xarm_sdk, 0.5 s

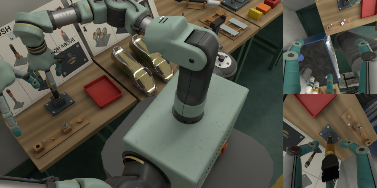R 555 -16 143, 0 0 -100, -7 100 0, 62, tips 0 -41 147, 33 19 147, -33 19 147. L 410 192 336, 0 0 -100, 0 -100 0, 142, tips 0 82 147, 71 -41 147, -71 -41 147. Base. Camera -93 349 895, 36 -51 -78, -83 -56 -1
right.set_servo_cartesian([555.1, -15.6, 142.7, -180.0, -0.1, -176.2])
right.set_gripper_position(372)
right.move_thumb(0.0, -40.8, 146.8)
right.move_index(33.1, 19.0, 147.0)
right.move_middle(-33.3, 18.8, 146.8)
left.set_servo_cartesian([410.5, 192.4, 336.5, 179.9, 0.1, 0.1])
left.set_gripper_position(850)
left.move_thumb(0.0, 82.0, 146.6)
left.move_index(71.1, -41.1, 146.5)
left.move_middle(-71.1, -41.0, 146.5)
base.move(0.0, 0.0, 0.0)

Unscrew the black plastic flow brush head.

right.set_servo_cartesian([555.1, -15.6, 142.8, -180.0, -0.1, -176.2])
right.set_gripper_position(223)
right.move_thumb(0.0, -35.3, 146.4)
right.move_index(25.0, 14.6, 146.2)
right.move_middle(-25.0, 14.6, 146.0)
left.set_servo_cartesian([410.3, 192.3, 336.6, 179.9, 0.1, 0.1])
